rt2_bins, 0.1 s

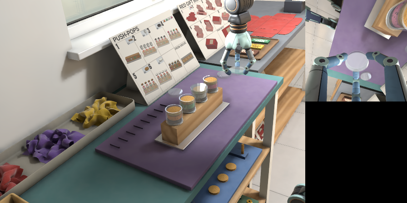R 359 -101 120, 0 -1 -100, 100 -10 0, 51, tips 0 -31 146, 30 18 146, -30 17 146. Base. Camera -99 985 651, 55 -68 -48, -81 -58 -10

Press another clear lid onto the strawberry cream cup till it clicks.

0 133 143 136 128 128 129 191 128 128 128 128 128 128 128 128 128 128 128 128
